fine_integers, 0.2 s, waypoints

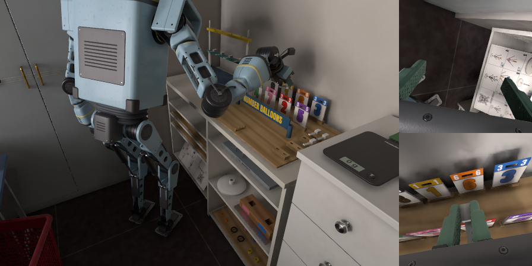R 290 -656 966, 59 -38 -71, -55 -84 0, 15. L 132 298 441, 55 -22 -80, 66 -48 58, 110. Base. Camera -882 -819 1435, 74 39 -55, 45 -89 -3
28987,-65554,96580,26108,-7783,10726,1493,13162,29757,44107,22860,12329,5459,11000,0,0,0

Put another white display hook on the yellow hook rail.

36093,-59680,98580,25859,-7884,10816,0,13180,29699,44114,22858,12327,5461,11000,3,-14,1
